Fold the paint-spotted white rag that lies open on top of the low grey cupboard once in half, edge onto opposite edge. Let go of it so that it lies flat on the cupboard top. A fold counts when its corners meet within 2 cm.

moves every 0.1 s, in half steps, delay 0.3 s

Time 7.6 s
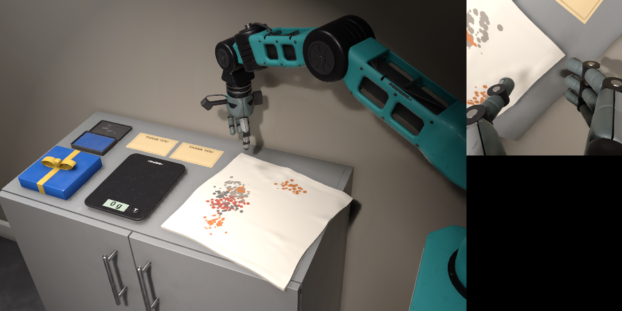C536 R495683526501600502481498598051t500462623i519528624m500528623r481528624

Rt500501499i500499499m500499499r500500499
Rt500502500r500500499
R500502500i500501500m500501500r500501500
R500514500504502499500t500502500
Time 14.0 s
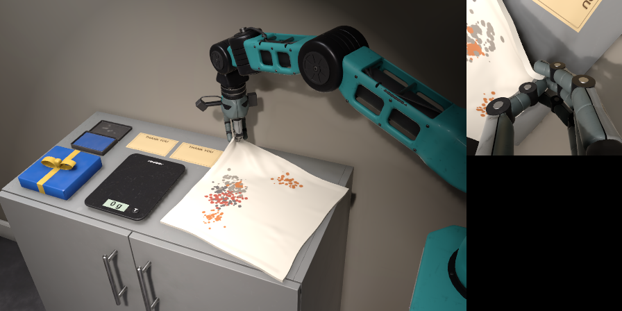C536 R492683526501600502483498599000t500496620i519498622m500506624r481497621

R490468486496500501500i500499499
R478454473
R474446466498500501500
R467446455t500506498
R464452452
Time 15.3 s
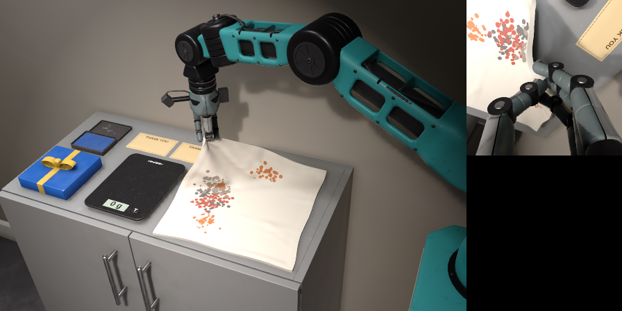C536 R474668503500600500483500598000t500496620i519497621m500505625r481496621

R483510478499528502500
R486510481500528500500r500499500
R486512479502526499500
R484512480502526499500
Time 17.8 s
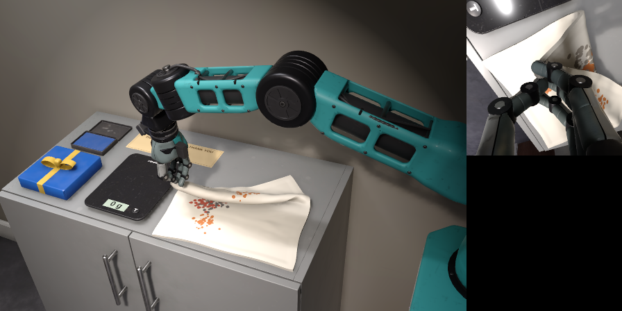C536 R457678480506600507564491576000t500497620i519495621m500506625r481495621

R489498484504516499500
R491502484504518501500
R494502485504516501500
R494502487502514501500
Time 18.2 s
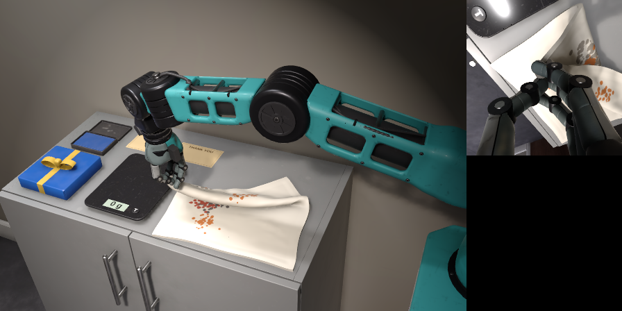C536 R455677477509599508572488568000t500497620i519495621m500506625r481495621

R493502490502510501500
R496502493502506501500
hold
hold
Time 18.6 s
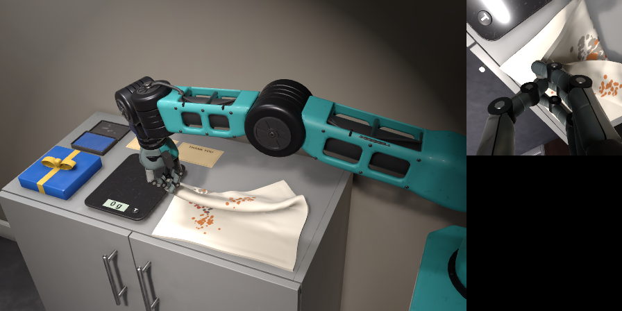C536 R453677474509599510580487559000t500497620i519495621m500506625r481495621

hold
hold
hold
R501498502
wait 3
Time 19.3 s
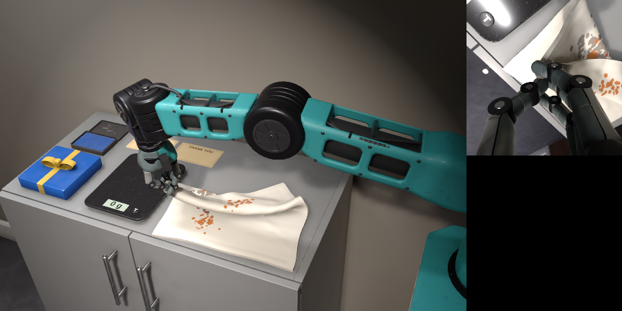C536 R453678473509599511581486556000t500497620i519495621m500506625r481495621

R493510490502502501500
R487522475505506503500
R482538466507508502500
R483548467507510504500
R484558471507510504500
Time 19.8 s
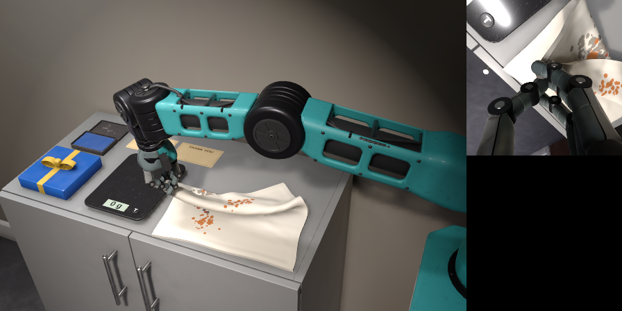C536 R452678473509599511582486556000t500497620i519495621m500506625r481495621

R486560479507510502500
R489548489505508503500
R492536494505506503500
R498518499
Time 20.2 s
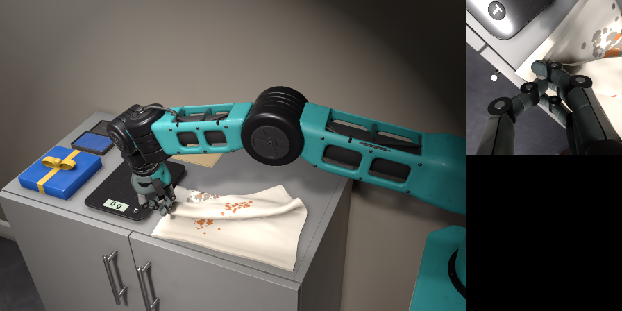C536 R449688466508598516586485549000t500497620i519495621m500506625r481495621

hold
hold
hold
R500500500
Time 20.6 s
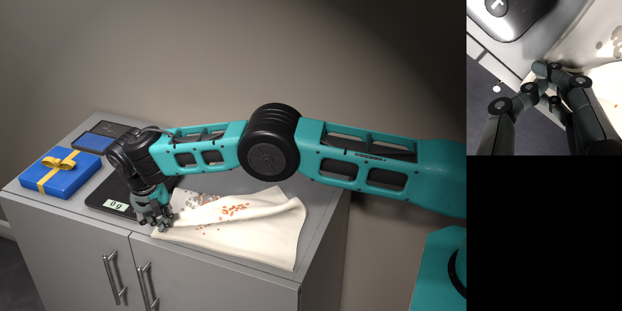C536 R447696464507598519588485545000t500497620i519495621m500506625r481495621

hold
R499500498
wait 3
Rt500503498i500502500m500492496r500503500
Rt500493501i500513502m500503498r500513502
Rt500481502i500520502m500511499r500525502
Rt500478502i500522502m500514499r500526502
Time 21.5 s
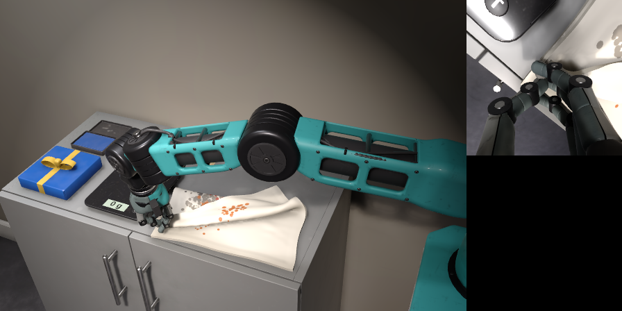C536 R447696464507598519588485545000t500497620i519495621m500506625r481495621

Rm500514499
Ri500513500m500511499r500510500
hold
hold
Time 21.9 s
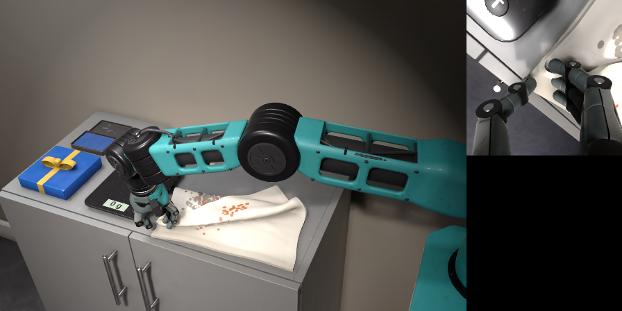C536 R447696464507598519588485545020t500481622i519515623m500516624r481518624

hold
hold
hold
hold
hold
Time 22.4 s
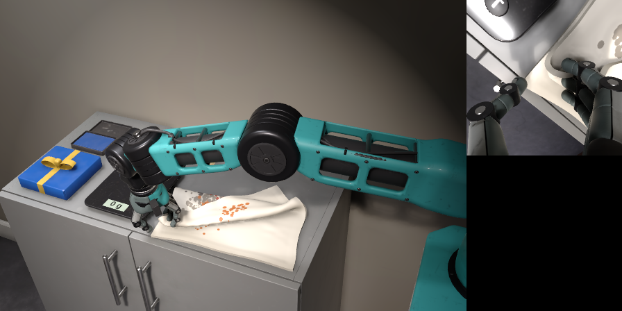C536 R447696464507598519588485545036t500474622i519525623m500525623r481525623

R502498499
R498500499497500503500
R491500496493500506500
R486504494488500508500
R481502491484498511500
R479500491484498511500
R480500489484498511500
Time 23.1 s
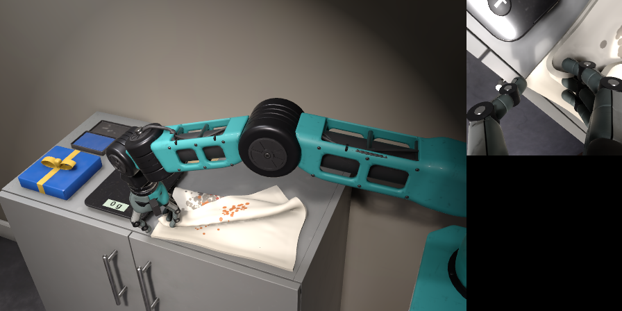C536 R446696464505598517588487545036t500474622i519525623m500525623r481525623

R480502489485498513500
R481502493485498513500
R481502491487498512500
R483502490491500511500
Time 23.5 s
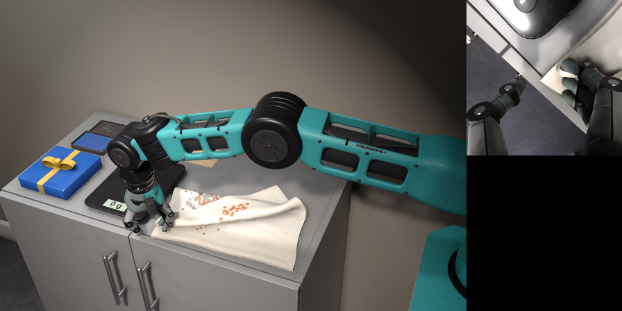C536 R442696462498600506588499547036t500474622i519525623m500525623r481525623

R487506491494500510500
R493512496
R498512499
hold
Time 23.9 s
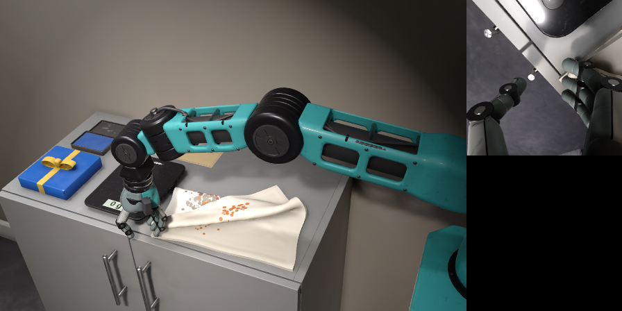C536 R438697459490599497587510547036t500474622i519525623m500525623r481525623

R500494500
R500480500
R509466504
R522456511
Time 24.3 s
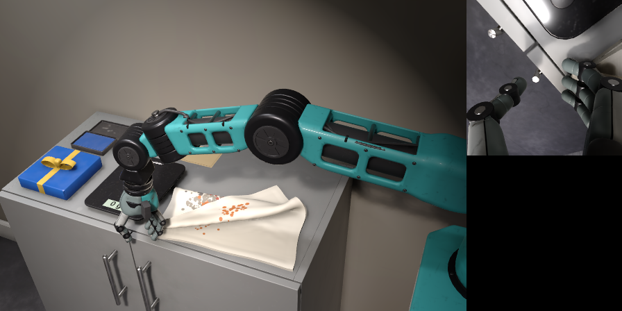C536 R437698459487599496587513547036t500474622i519525623m500525623r481525623

R543452521499494498500
R567458531501482496500
R587462542503474495500
R595470544503472495500
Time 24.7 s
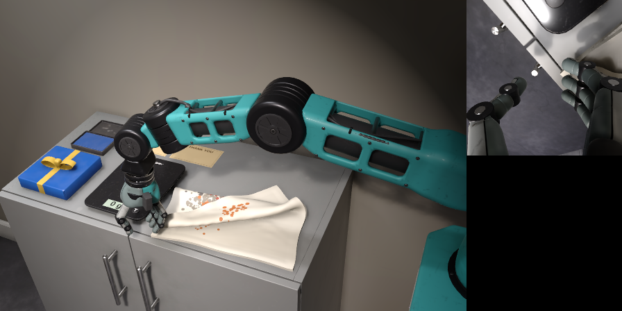C536 R439692460487599496587513547036t500474622i519525623m500525623r481525623

R600476545503470495500
R602480546502470493500
R600486547502470493500
R600490547503470495500
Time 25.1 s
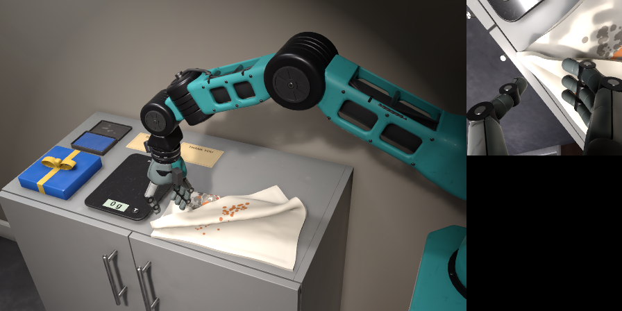C536 R456684467490599496579510561036t500474622i519525623m500525623r481525623

R600492547505470495500
R602494546505470495500
R602500546505470495500
R600504547505470495500
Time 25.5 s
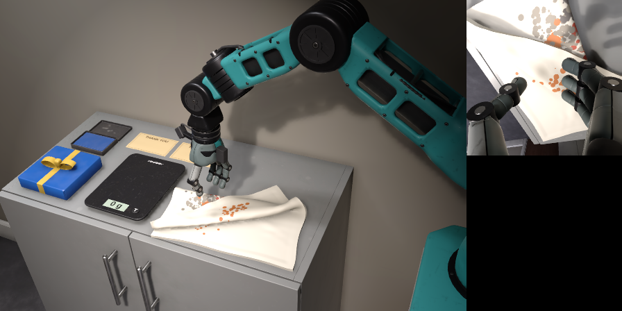C536 R478681477495600496563507577036t500474622i519525623m500525623r481525623

R591510543503472495500
R576514535503478497500
R559518527503486497500
R538520516
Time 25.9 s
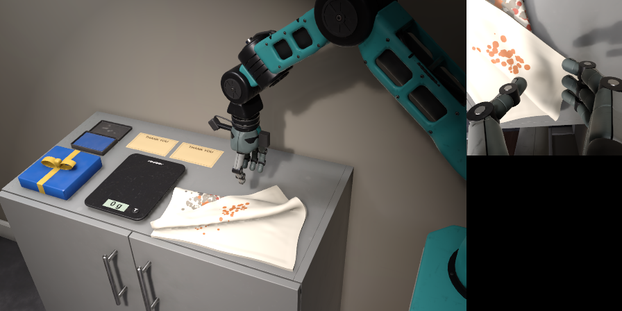C536 R500681487498600499545502589036t500474622i519525623m500525623r481525623

R519520509500498500500
hold
hold
hold
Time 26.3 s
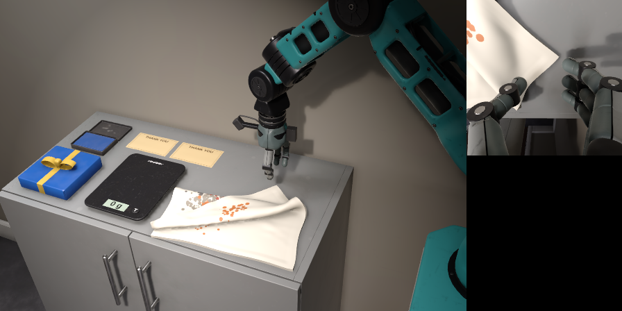C536 R513684492500600500535500594036t500474622i519525623m500525623r481525623

R499514502
R497528503
R497542505
R495544505498500501500
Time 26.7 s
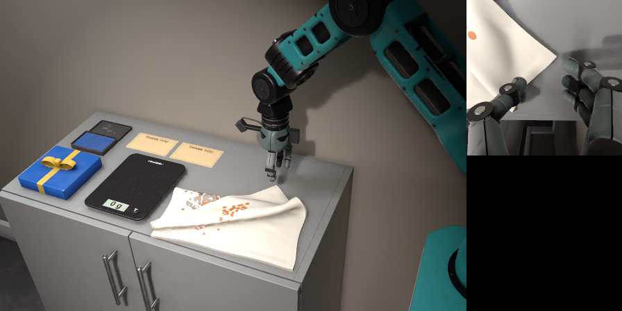C536 R513686493500600500534500594036t500474622i519525623m500525623r481525623

R497544503
R498538501
R498528501
R500520500
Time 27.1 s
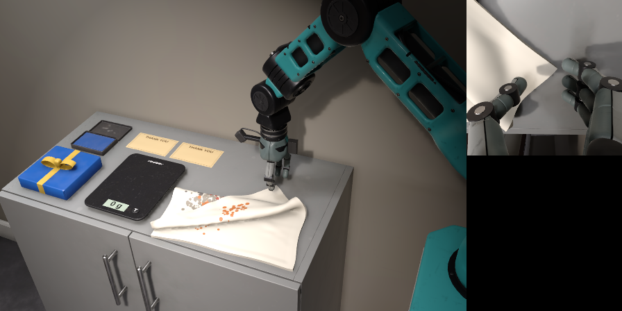C536 R513695494500600499534501594036t500474622i519525623m500525623r481525623

R500510500
hold
R500506500
hold
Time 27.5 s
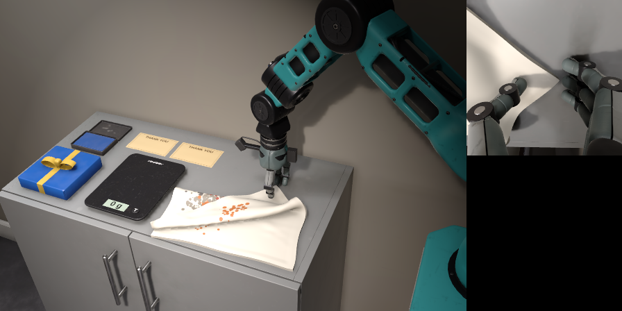C536 R512700494499600499534501594036t500474622i519525623m500525623r481525623

Rt500502500i500498500m500498500r500498500
Rt500505500i500495500m500495500r500494500
hold
Ri500495500m500495500r500494500
Rt500505500i500495500m500495500r500494500
Rt500505500i500495500m500495500r500494500
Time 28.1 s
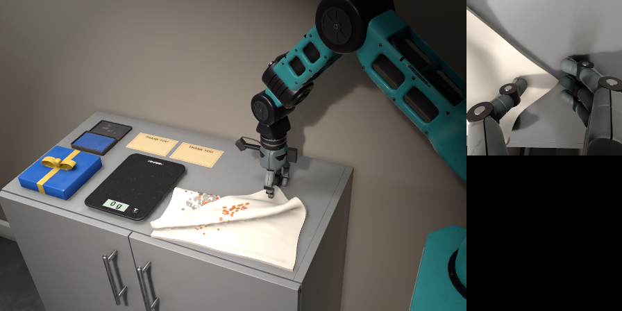C536 R512700494499600498534502594032t500475622i519522623m500522623r481522623

Ri500495500m500495500r500494500
Rt500505500i500495500m500495500r500494500
Ri500495500m500495500r500494500
Rt500504500i500495500m500495500r500494500
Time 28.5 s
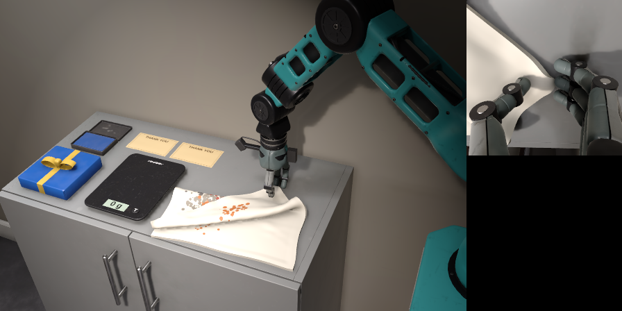C536 R512700494499600498534502594023t500479622i519516623m500517623r481515623

Rt500504500i500495500m500495500r500494499
Rt500504500i500495500m500495500r500494499
Rt500504501i500495500m500495500r500494500
Rt500504501i500495500m500495500
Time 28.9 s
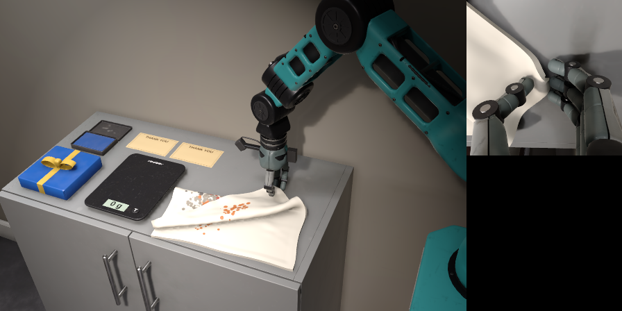C536 R512700494499600499534502594014t500482621i519511623m500511623r481508624

Rt500499501i500495500m500494500r500495500
Ri500495500m500494500
Ri500494500m500493500
Rt500504499i500499499m500497498r500498499
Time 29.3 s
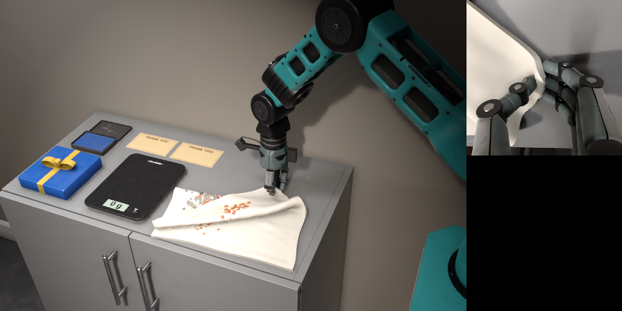C536 R512699494499600499534502594006t500485622i519505623m500506624r481503624

Rt500508497i500498498m500496497r500497498
Rt500512496i500497497m500495496r500495497
Ri500497499m500494497r500496498
hold
Rt500509497i500499500
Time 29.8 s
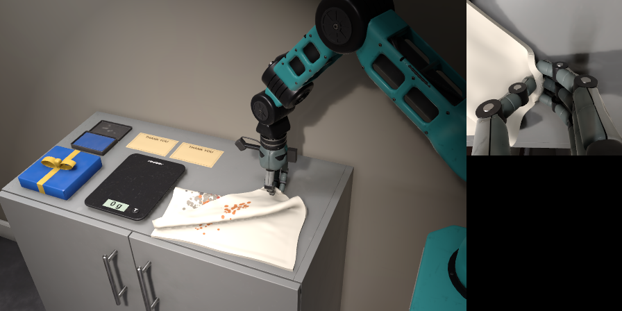C536 R512700494499600499534502594003t500486621i519500622m500504624r481498622

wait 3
R499488498502500499500
R496470493
R491450484502500499500
R491442474
R490440465499492498500
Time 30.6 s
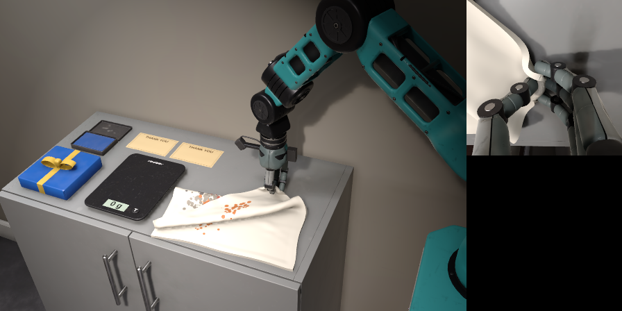C536 R512698494499600499534501594003t500487621i519499622m500505624r481497622

R491446461500482500500
R491452455500476500500
R492458450500474500500
R493464446499474498500
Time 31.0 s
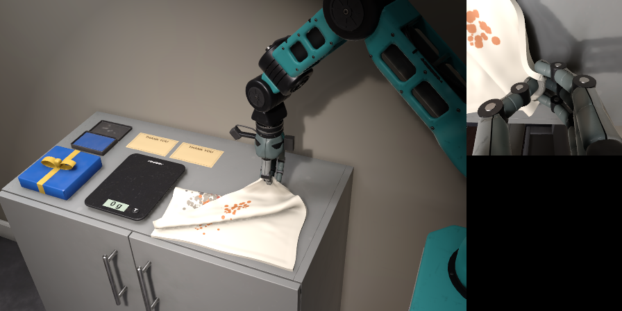C536 R510686488500600500530500595003t500487621i519499622m500505624r481497622

R495470443499474498500
R494476441500474500500
R495482439500474500500
R495492439498474501500
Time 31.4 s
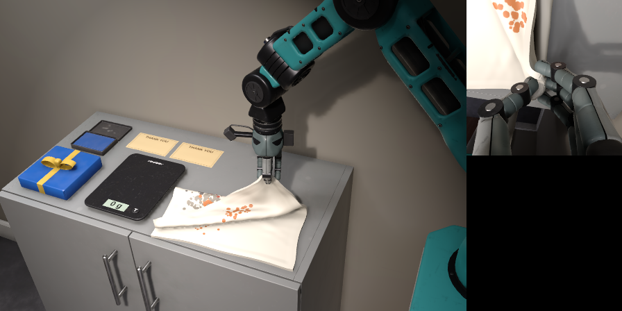C536 R508678477500600500512500599003t500487621i519499622m500505624r481497622

R497500438498474501500
R500506442502476499500
R501512444506476500500
R503518451507478502500
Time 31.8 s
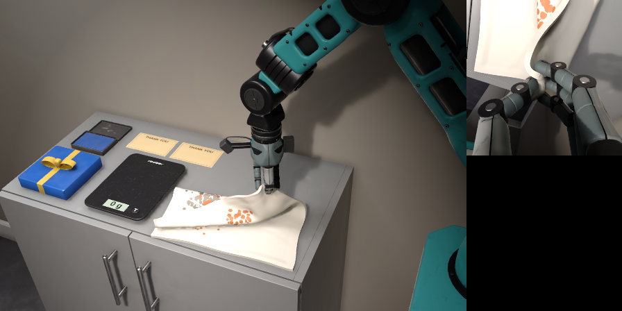C536 R507675464500600500493500600003t500487621i519499622m500505624r481497622

R503520460507480502500
R504518470506484500500
R502514479506488500500
R501508489
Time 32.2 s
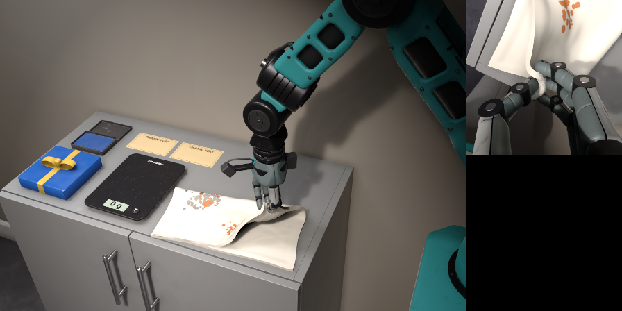C536 R508678453498600504476496597003t500488621i519499622m500505624r481497622

R501502496
hold
hold
hold
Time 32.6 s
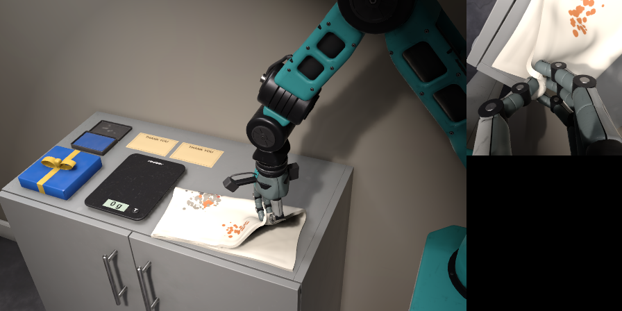C536 R508680449498600507469492595003t500488621i519499622m500505624r481497622

R506512490502496501500
R511524478507494502500
R512536470509494504500
R514544467510492506500
R514548469510492506500
R511546474509492504500
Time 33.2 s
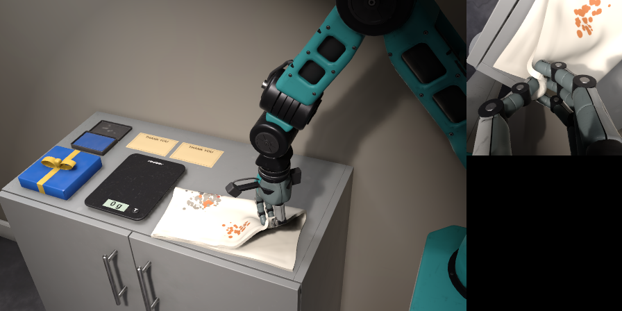C536 R509682447497600509468490594003t500488621i519499622m500505624r481497622

R507538481509494504500
R505528488507494502500
R503516495
hold
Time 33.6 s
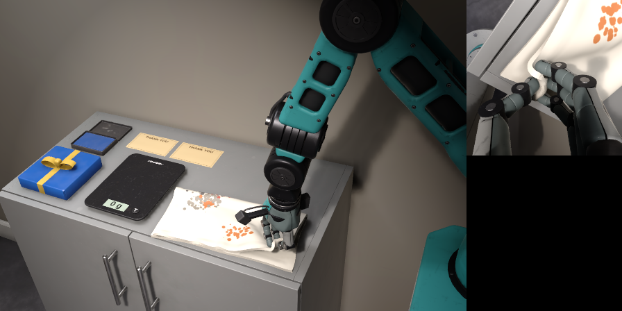C536 R512692441493598516463482591003t500488621i519499622m500505624r481497622

hold
hold
Rt500506498i500501500m500494497r500501500
Rt500499499i500510501m500503498r500510501
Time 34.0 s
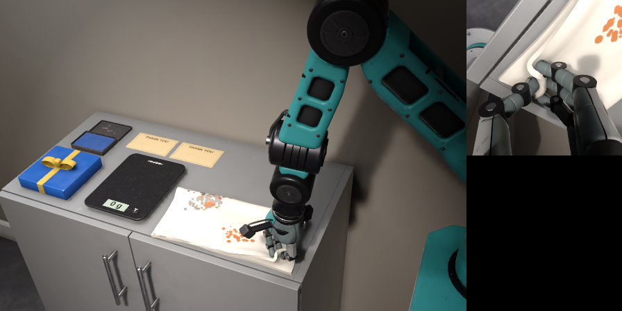C536 R512696439492598519461479590003t500488621i519499622m500505624r481497622

Rt500492500i500517501m500513499r500516501
Rt500489501m500514499r500519501
Rt500489501i500515501m500513500r500516501
Rt500494501r500512501
Ri500506500m500503500
Rr500503500
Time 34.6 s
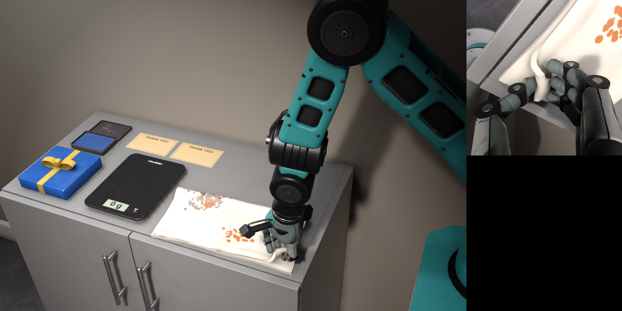C536 R512696439492598519461479590017t500483621i519512623m500515623r481510623

hold
hold
hold
R500498500
R501498496498500499500
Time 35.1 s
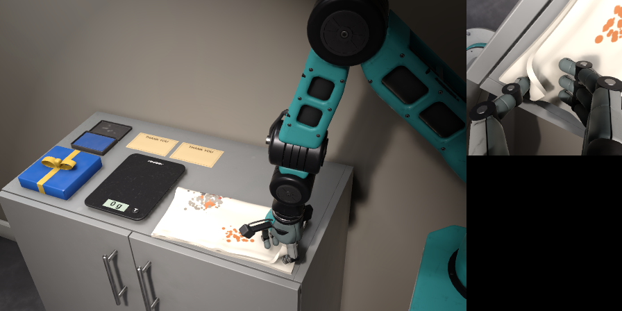C536 R512696439492598519461479590029t500477622i519522623m500522623r481521623

R506500490493500498500
R506502486488500495500
R508502483486500494500
R509502481486500494500
R511502478486502494500
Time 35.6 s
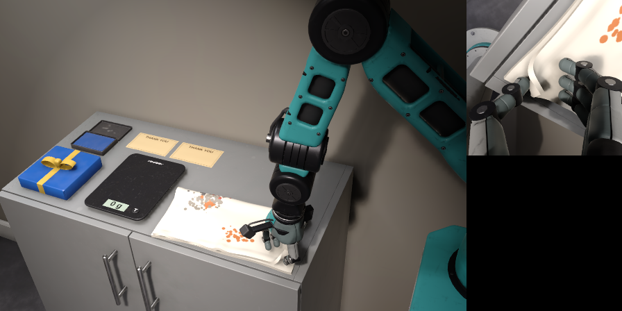C536 R513696438493599516461483590029t500477622i519522623m500522623r481521623

R509502479486502494500
R509502481486500494500
R509502481483500492500
R509502481483500492500
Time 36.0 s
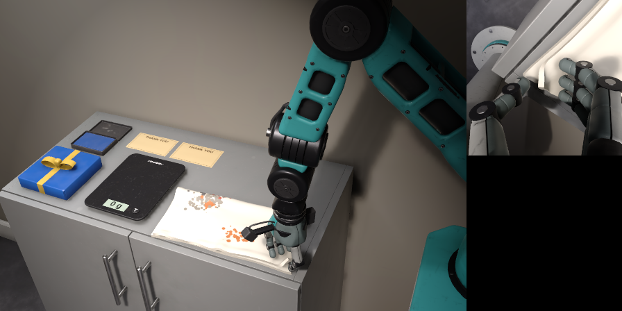C536 R515696433498600505461494592029t500477622i519522623m500522623r481521623

R509502479486500494500
R509502479491500496500
R508504485495500497500
R504510493
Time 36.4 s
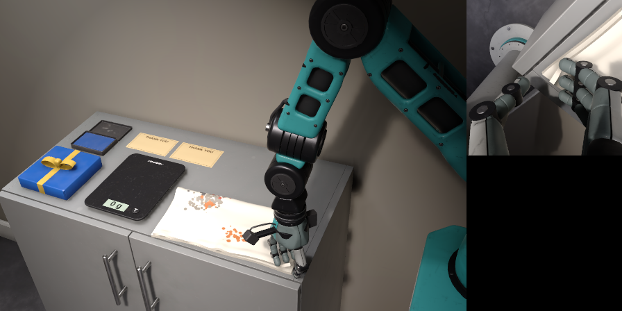C536 R517697429503600494460507592029t500477622i519522623m500522623r481521623

R501512498
R500508500
R500496500
R500482500
